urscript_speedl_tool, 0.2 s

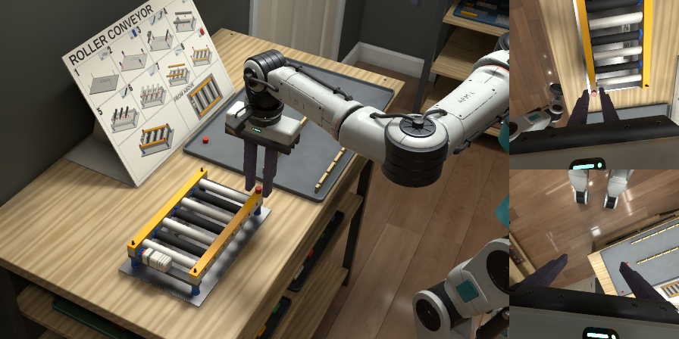R 446 629 1385, 0 100 0, -86 0 -51, 128. L 44 834 941, 0 100 0, -89 0 46, 25. Base. Camera 1732, 3 64 76, 100 -4 0

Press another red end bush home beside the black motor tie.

speedl(in_tool([0.000, 0.000, 0.000, 0.00, 0.00, 0.00]), a=5) # right
rq_move(0) # right
speedl(in_tool([-0.073, 0.002, -0.076, 0.00, 0.00, 0.00]), a=5) # left
rq_move(205) # left
set_base([0.000, 0.000, 0.00])
